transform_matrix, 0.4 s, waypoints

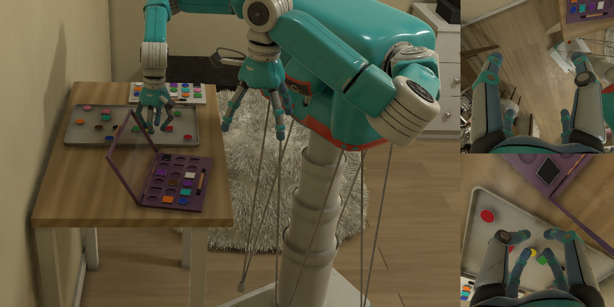R 376 -304 57, 1 0 -100, 73 -68 0, 33, tips 0 -23 123, 23 0 123, 0 23 123, -23 0 123. L 432 242 359, 0 0 -100, 0 -100 0, 126, tips 0 73 123, 73 0 123, 0 -73 123, -73 0 123. Base. Camera 1069 1075 911, -49 -70 -52, -84 54 6
right matrix: 0.684 0.730 0.005 0.376 0.730 -0.684 0.003 -0.304 0.005 0.002 -1.000 0.057; gripper: 0.033; thumb: 0.000 -0.023 0.123; index: 0.023 0.000 0.123; middle: 0.000 0.023 0.123; ring: -0.023 0.000 0.123
left matrix: 1.000 0.000 -0.002 0.432 0.000 -1.000 0.000 0.242 -0.002 0.000 -1.000 0.359; gripper: 0.126; thumb: 0.000 0.073 0.123; index: 0.073 0.000 0.123; middle: 0.000 -0.073 0.123; ring: -0.073 0.000 0.123
base: 0.000 0.000 0.000

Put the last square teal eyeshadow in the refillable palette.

right matrix: 0.733 0.681 0.002 0.436 0.681 -0.733 -0.004 -0.453 -0.001 0.004 -1.000 0.054
left matrix: 1.000 0.000 -0.001 0.432 0.000 -1.000 0.000 0.243 -0.001 0.000 -1.000 0.359
